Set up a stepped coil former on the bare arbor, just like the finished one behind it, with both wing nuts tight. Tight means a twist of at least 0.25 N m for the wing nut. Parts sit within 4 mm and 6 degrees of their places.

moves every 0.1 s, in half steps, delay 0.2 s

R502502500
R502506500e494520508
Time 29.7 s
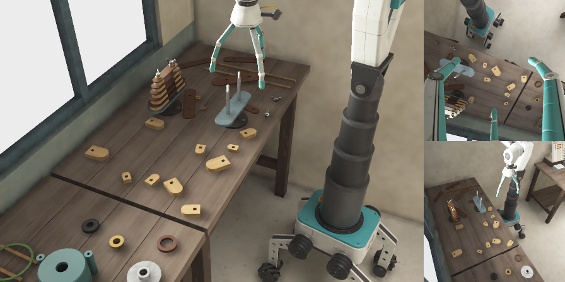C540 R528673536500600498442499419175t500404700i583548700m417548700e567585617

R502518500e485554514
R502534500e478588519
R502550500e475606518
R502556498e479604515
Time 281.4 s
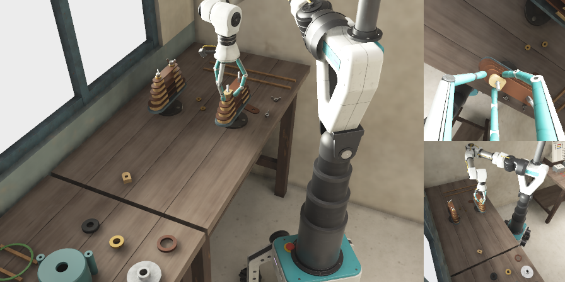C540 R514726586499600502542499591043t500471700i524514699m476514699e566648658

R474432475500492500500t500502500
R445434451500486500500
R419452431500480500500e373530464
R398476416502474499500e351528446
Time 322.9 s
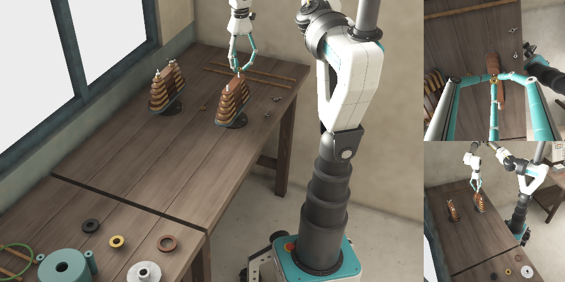C540 R527715612502600499542498409018t500485699i514508699m486508699e602625654

R500502496
R502502495
R502508495
R500512496
R501518497e501508502
R501520497
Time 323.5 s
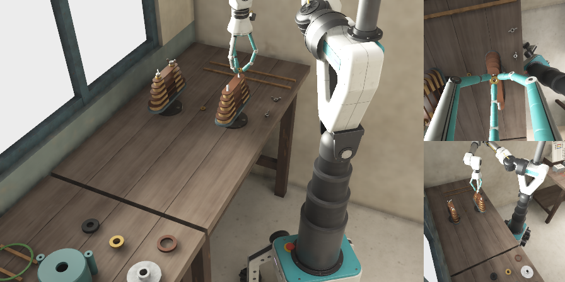C540 R527715611502600499542499409018t500485699i514508699m486508699e602625654

R503524496i496499499
R501524497
R501520497
R501512497t500502499i497499499m504499499
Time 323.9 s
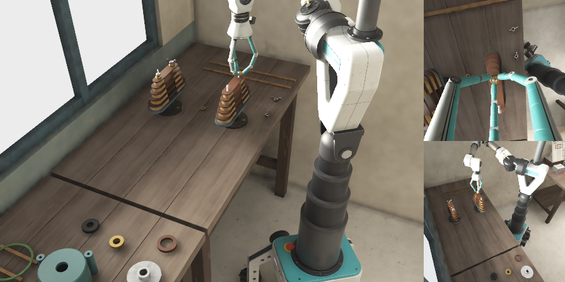C540 R527719611502600499542499409018t500485699i514508699m486508699e601626655

Rt500501500i499500500m501500500
R502502499t500499500i501500500m499500500
Rt500498500i501501500m499501500
Rt500498500i502501500m498501500
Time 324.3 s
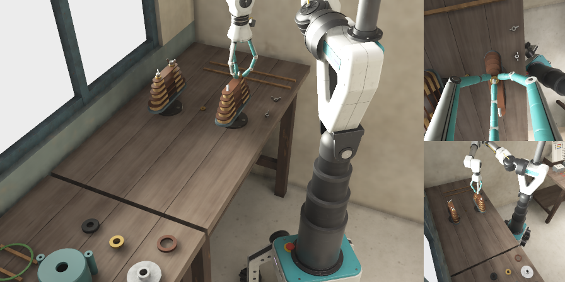C540 R527721611502600499542498409019t500484699i514508699m485508699e601626655

Rt500497500i502501500m498501500
Rt500494500i505503500m496503500
Ri504502500
hold
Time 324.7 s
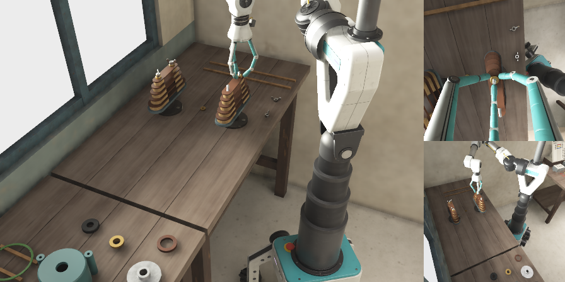C540 R527721612502600499542498409025t500481699i517509699m483509699e601626655

Rm499501500
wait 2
R501490497
R498478496
R485460501
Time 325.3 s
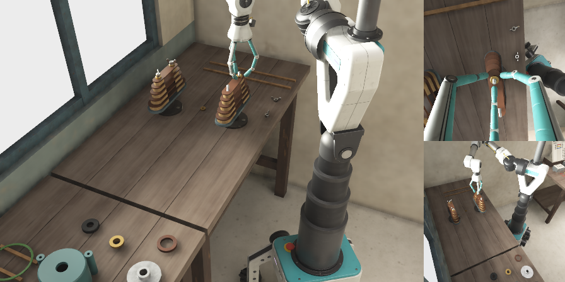C540 R527721612502600499542498409033t500477699i520511699m480512699e601626655

R467452505t500498500i502502500m498501500
R430468517500498500500
R396496525
R370536531e385562525
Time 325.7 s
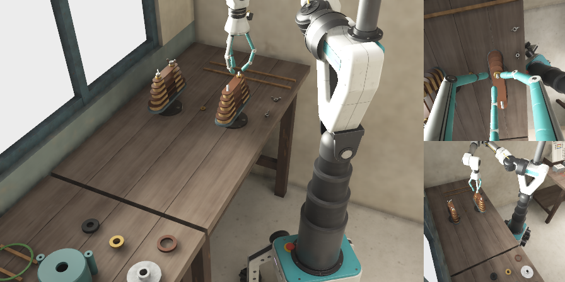C540 R524714612502600499542499409036t500476699i521512699m479512699e600626655

R365570533500498500500
R384596526
R411608515
R448614503
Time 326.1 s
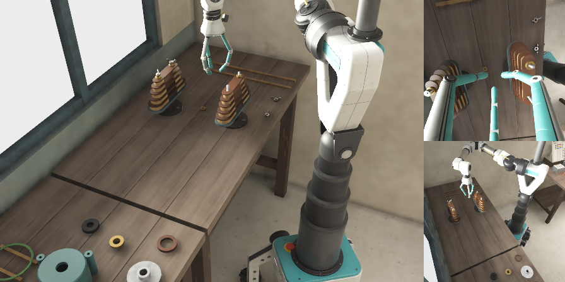C540 R501721618503600498543497410038t500475699i522513699m478513700e581636659

R477614498
R495612498
R502604499
R505580497
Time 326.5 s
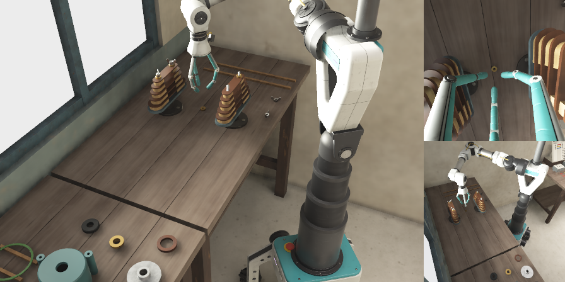C540 R491741619503600499543498410038t500475699i522513699m478513700e567645658

R504550496
R503524496
hold
hold
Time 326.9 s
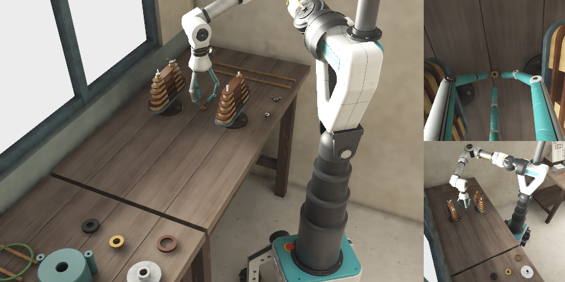C540 R491754619502600499543498410038t500475699i522513699m478513700e564648658

hold
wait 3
R504514498500496500500
R504530498500492500500
R504540498
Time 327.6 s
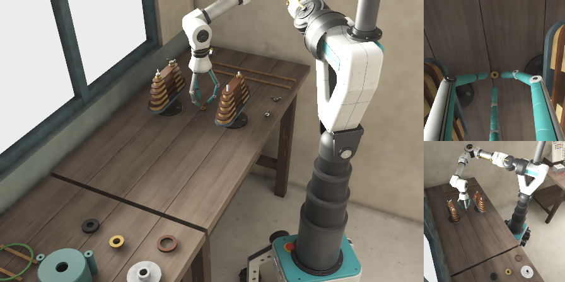C540 R491755619502600499543498410038t500475699i522513699m478513700e563648658

R504538498
R504530498501498502500
R504522500
hold
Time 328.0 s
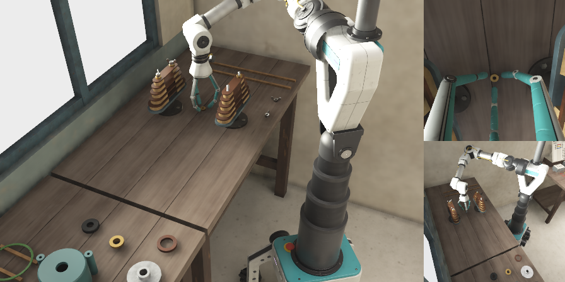C540 R492761619502600499546498411038t500475699i522513699m478513700e562650658

hold
hold
Rt500505500i496497500m504497500
Rt500511500i491495500m509495500
R502504499t500511500i491494500m510494500
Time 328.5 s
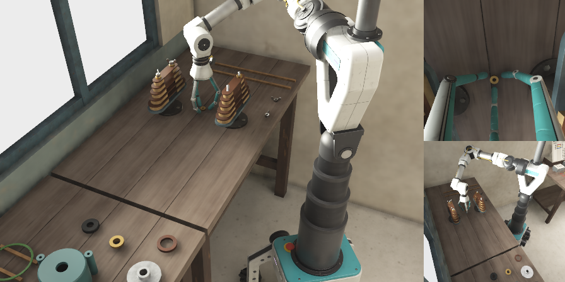C540 R492763619501600499547498412038t500475699i522513699m478513699e562651657

Rt500504500i491495500m509495500
R504500498i501500500m500500501
R504492498t500504498i496498498m504498498
R504482498
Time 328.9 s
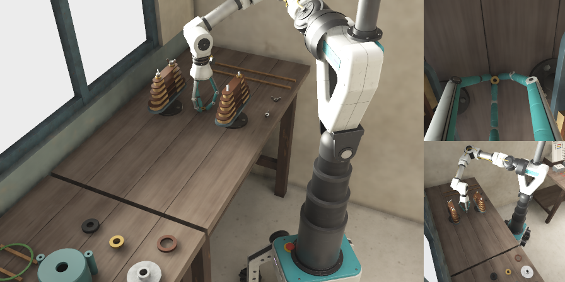C540 R492763619501600499547498412019t500485700i515508699m486508700e562651657

R502470499i495497499m505497498
R501460497t500503500i495497499
R501456497
R504462498
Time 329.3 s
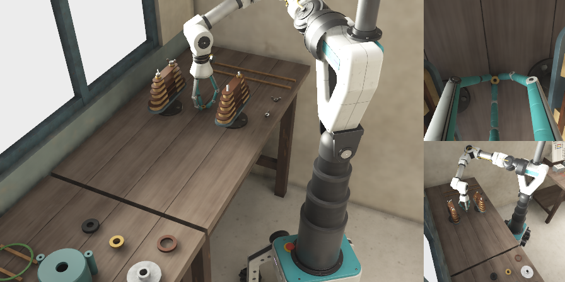C540 R492760619502600499547499412018t500486698i515508699m486508699e563650658

R502476499t500504499
hold
hold
hold
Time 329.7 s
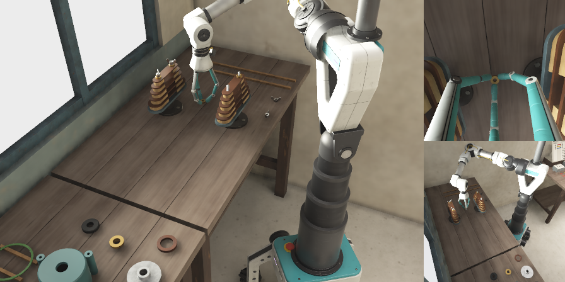C540 R492753619501600499547499412018t500486699i514508699m486508699e565647658

hold
R504492498
R504478498
R505446497
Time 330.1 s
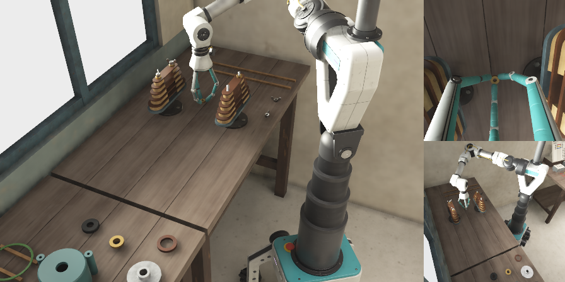C540 R492753619502600499547499412018t500486699i514508699m486508699e564647658

R510418493
R522394478
R540386455e537476502
R565382428
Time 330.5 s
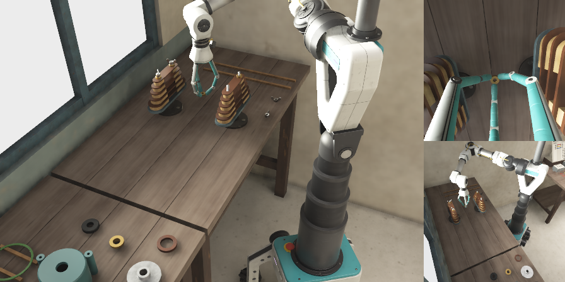C540 R493743619501600499547499412018t500486699i514508699m486508699e567644658

R584386407
R590398402
R583418410i494498499
R559450435
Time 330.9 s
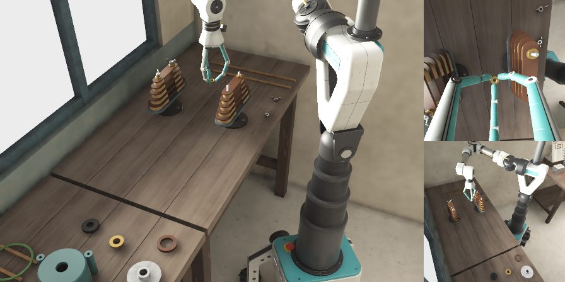C540 R504721606501600499547499412018t500486699i514508699m486508699e574640659

R536478460
R517496480498500496500
hold
hold
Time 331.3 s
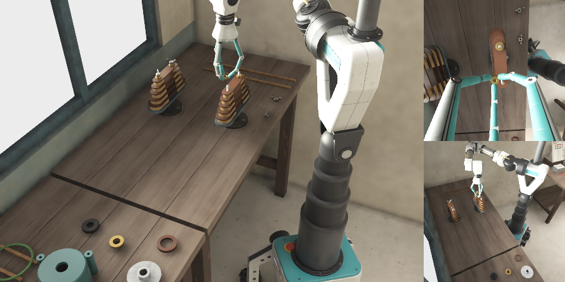C540 R514713596501600500547499412018t500486699i514509700m486508699e575639659

hold
hold
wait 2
R503502492
R505504487
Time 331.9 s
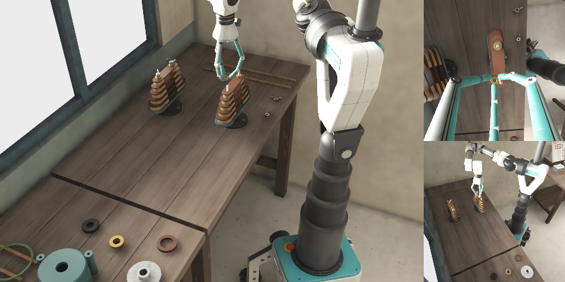C540 R515713595502600499547498412018t500486699i514509700m486508699e575639659

R507508474
R508510467
R508508467
R508506476
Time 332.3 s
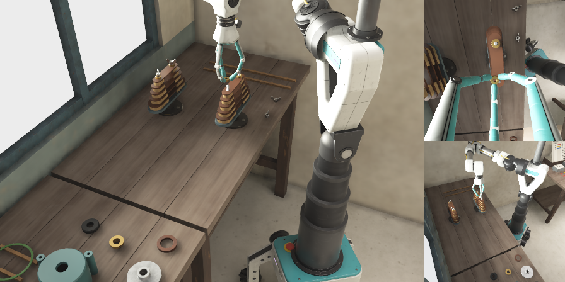C540 R515714593502600499547498412018t500486699i514509700m486508699e573640659

R506504486
hold
hold
hold
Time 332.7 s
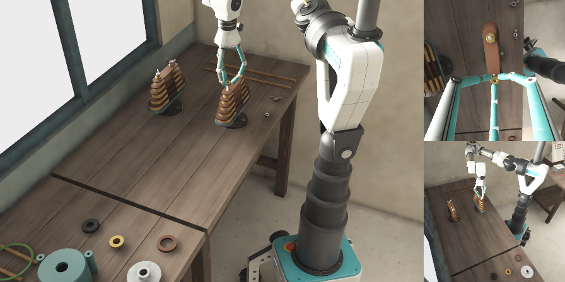C540 R516715589502600499547498412018t500486699i514509700m486508699e569642659

Rt500503499i495497497m506498498
hold
hold
hold
hold
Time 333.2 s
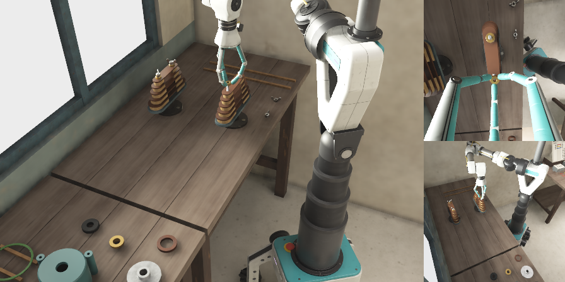C540 R516715589502600499547498412018t500486699i514508699m486508699e569642658

R502504495
R502510495
R503516496m504497499
R501518497
R501520497
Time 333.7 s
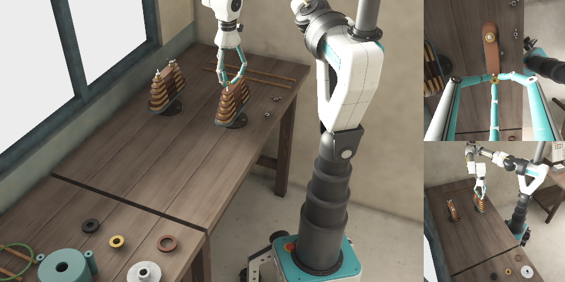C540 R516715589502600499547498412018t500486699i514508699m486509699e569642658

R501524497
R501526497
R503518496
R503510496t500503499i496499499
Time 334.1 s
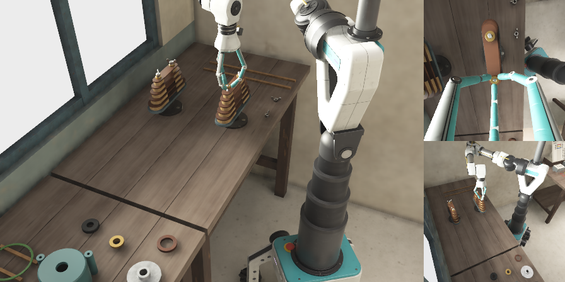C540 R516719589502600499547498412018t500485699i514508698m486508699e569643658

Rt500501500i499500500m501499500
Rt500499500i501500500m499500500
Ri501501500m498501500
Rt500498500i501501500
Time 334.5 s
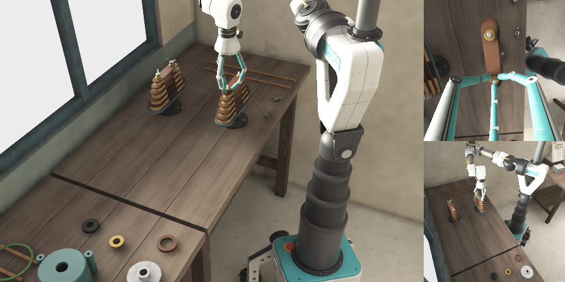C540 R516721589502600499547498412019t500485699i514508699m486508699e568643658

Rt500497500i502501500m497502500
Rt500492500i505503500m494504500
Rt500491500i504502500m494504500
Rt500493500m495503500
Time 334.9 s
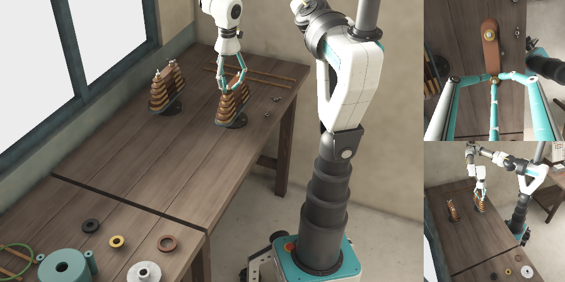C540 R516721589502600499547498412022t500483699i516509699m484509699e568643658

Rt500496501i500501501m497502501
Rt500501500m497502501
Rt500502500
Rm498501501
Rt500501500
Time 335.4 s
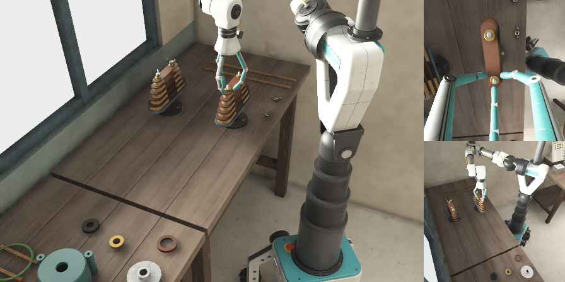C540 R516721589502600499547498412035t500475699i520512700m479512699e569643658

Ri501500500m499501501
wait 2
R502492499500498500500m499500501
R505476502500494500500
R514452515501478502500m501500500
R526434530501460502500m502499499
R541442551500434500500e607450496
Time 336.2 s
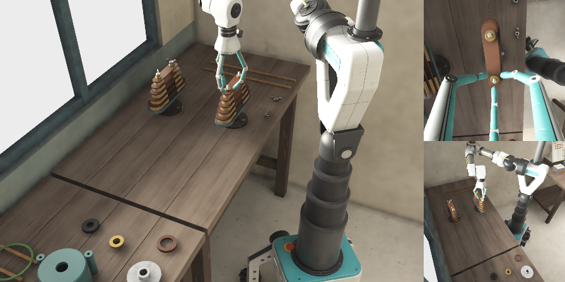C540 R516720589502600499548498412036t500476699i521512700m478513700e569642658

R552462566502416499500t500497500i502501500m498501500
R561484575500404500500m498501500
R563494578500398500500
R565498577500396500500e647476463
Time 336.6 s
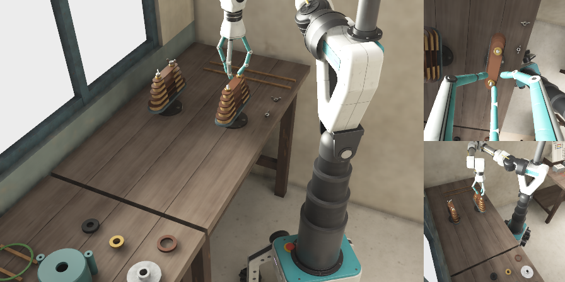C540 R521710598502600500575499434036t500476699i521512700m479512699e585634658

R563502578500396500500e632496459
R560516577500396500500e620508459
R560536580502396499500e607512458
R558564581502396499500e592520461
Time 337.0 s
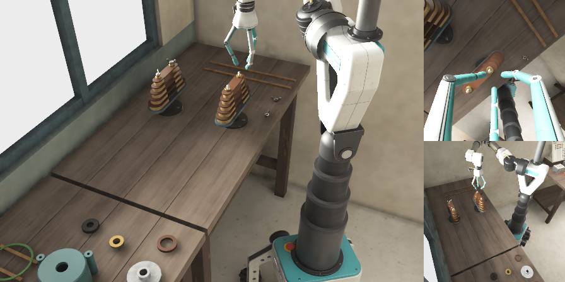C540 R532709612501600501600499491039t500473699i522513700m477513700e611629653

R559588583502396499500e582526464
R560608584500396500500
R560616582501396502500
R554616574501404502500e539524479
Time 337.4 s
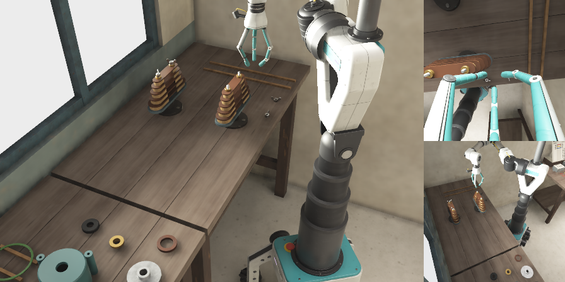C540 R542718627501600501585499553039t500473699i522513700m477513700e629632646

R548606561503418501500e521526488
R534580541502442499500e512522496
R518550522502464499500
R506524508
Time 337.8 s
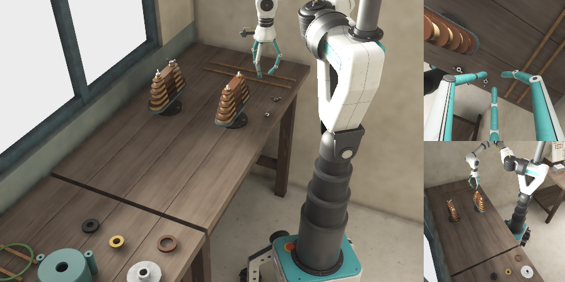C540 R551739640499600501541500591039t500473699i522513700m477513700e637636642

hold
hold
hold
hold
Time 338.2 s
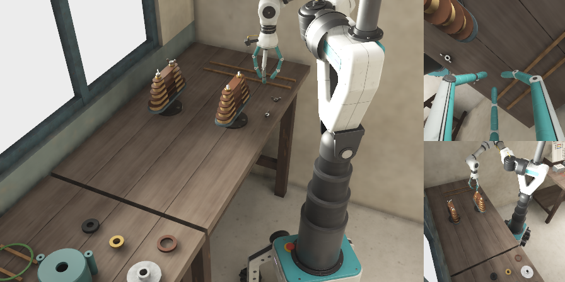C540 R554745643499600501526499597039t500473699i522513700m477513700e637638642

hold
R497500499
hold
R496500497
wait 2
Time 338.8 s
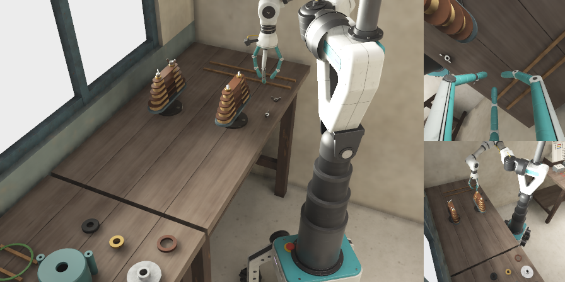C540 R554745643499600501526499596039t500473699i522513700m477513700e637638642

R499502498
hold
B498503500
B492514500
B486528500
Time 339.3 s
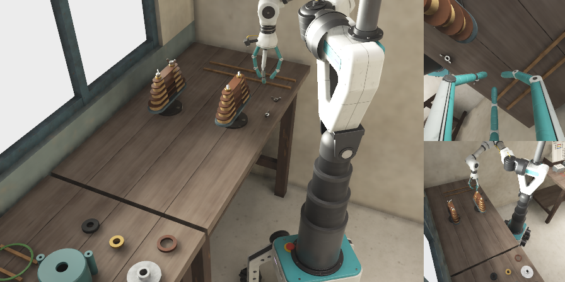C540 R554745643500600501526499596039t500473699i522513700m477513700e637638642

B482536500
B484533500
B490521500
hold
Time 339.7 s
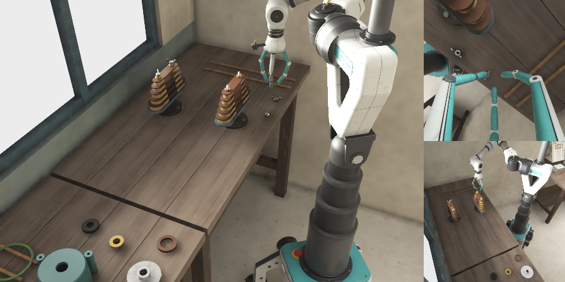C540 R562745633500600501526499596039t500473699i522513700m477513700e644637633

hold
hold
hold
hold
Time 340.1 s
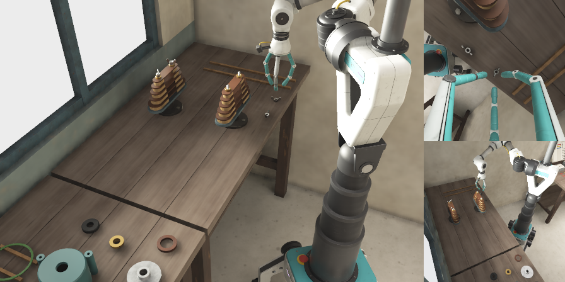C540 R564745630500600502526498596039t500473699i522513700m477513700e647638628

hold
hold
hold
hold
